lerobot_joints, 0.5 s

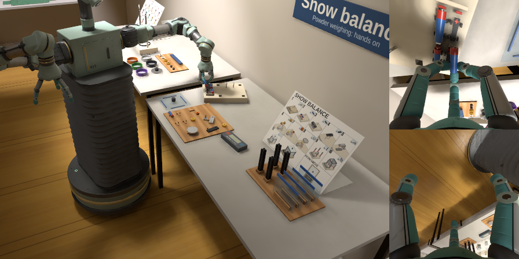R joints 124 68 -93 124 -113 134 100, 339 -328 305, 0 0 -100, 0 100 0, 142, tips 0 -82 147, 71 41 147, -71 41 147. L joints 99 94 -107 106 -130 108 -105, 300 571 79, -10 8 -99, 11 -99 -9, 11, tips 0 14 146, 14 -8 146, -10 -5 145. Torso joints 285. Base. Camera 1681 -693 1029, -62 53 -58, 64 77 2
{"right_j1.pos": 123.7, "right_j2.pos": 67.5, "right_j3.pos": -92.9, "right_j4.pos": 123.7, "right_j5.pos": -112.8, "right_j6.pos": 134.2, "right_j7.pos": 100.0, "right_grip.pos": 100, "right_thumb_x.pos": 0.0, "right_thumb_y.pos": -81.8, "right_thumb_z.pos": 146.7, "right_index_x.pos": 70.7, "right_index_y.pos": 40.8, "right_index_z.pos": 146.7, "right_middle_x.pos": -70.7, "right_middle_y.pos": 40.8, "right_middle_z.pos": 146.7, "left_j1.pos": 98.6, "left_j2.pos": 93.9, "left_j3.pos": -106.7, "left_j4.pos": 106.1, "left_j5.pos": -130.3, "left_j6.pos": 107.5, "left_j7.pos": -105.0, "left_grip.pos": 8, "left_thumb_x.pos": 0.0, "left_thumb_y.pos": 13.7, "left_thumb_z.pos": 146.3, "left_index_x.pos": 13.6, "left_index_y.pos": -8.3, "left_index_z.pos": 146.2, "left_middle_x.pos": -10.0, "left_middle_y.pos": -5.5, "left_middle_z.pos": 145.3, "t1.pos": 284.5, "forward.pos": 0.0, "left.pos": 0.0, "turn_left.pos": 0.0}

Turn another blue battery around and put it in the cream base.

{"right_j1.pos": 123.7, "right_j2.pos": 67.5, "right_j3.pos": -92.9, "right_j4.pos": 123.7, "right_j5.pos": -112.8, "right_j6.pos": 134.2, "right_j7.pos": 100.0, "right_grip.pos": 100, "right_thumb_x.pos": 0.0, "right_thumb_y.pos": -81.8, "right_thumb_z.pos": 146.7, "right_index_x.pos": 70.7, "right_index_y.pos": 40.8, "right_index_z.pos": 146.8, "right_middle_x.pos": -70.7, "right_middle_y.pos": 40.8, "right_middle_z.pos": 146.8, "left_j1.pos": 96.7, "left_j2.pos": 95.1, "left_j3.pos": -106.3, "left_j4.pos": 102.5, "left_j5.pos": -130.3, "left_j6.pos": 105.3, "left_j7.pos": -119.9, "left_grip.pos": 0, "left_thumb_x.pos": 0.0, "left_thumb_y.pos": 6.9, "left_thumb_z.pos": 143.3, "left_index_x.pos": 7.6, "left_index_y.pos": -1.5, "left_index_z.pos": 142.3, "left_middle_x.pos": -6.4, "left_middle_y.pos": -2.8, "left_middle_z.pos": 143.1, "t1.pos": 284.5, "forward.pos": 0.0, "left.pos": 0.0, "turn_left.pos": 0.0}
